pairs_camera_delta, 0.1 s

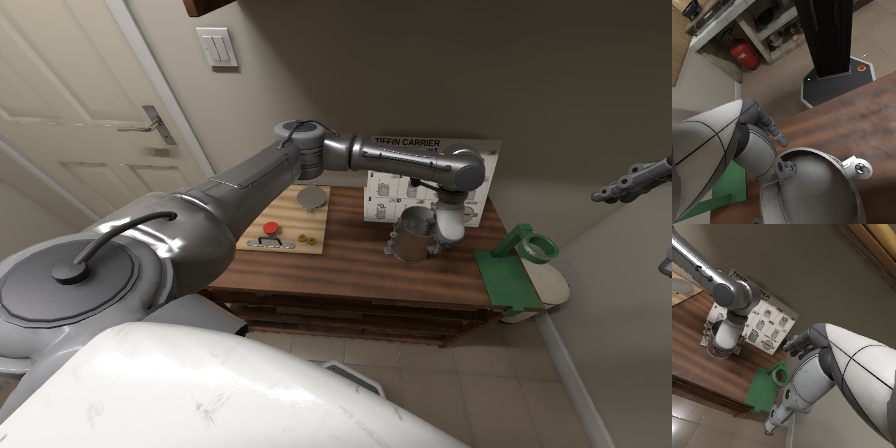R 401 3 300, 0 63 78, 18 -76 62, 104, tips 9 -10 133, 25 112 135, 7 113 135, -11 113 131. L 262 48 635, -4 40 92, -15 -91 39, 15, tips 15 -29 134, 16 -72 135, 7 -48 76, -10 -43 70. Base. Head 25 51. Camera 659, 0 -63 -78

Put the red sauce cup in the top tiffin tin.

R: position x=+0 y=+0 z=+0 rotation rx=+0.0 ry=+0.1 rz=+0.0 thumb thumb_x=+0 thumb_y=+0 thumb_z=+0 index index_x=+0 index_y=+0 index_z=+0 ring ring_x=+0 ring_y=+0 ring_z=+0 | L: position x=+0 y=+0 z=+0 grip=+1 thumb thumb_x=+0 thumb_y=+0 thumb_z=+0 index index_x=+0 index_y=+0 index_z=+0 middle middle_x=+0 middle_y=+0 middle_z=+4 ring ring_x=+0 ring_y=+0 ring_z=+1 | base forward=+0 left=+0 turn_left=+0.0
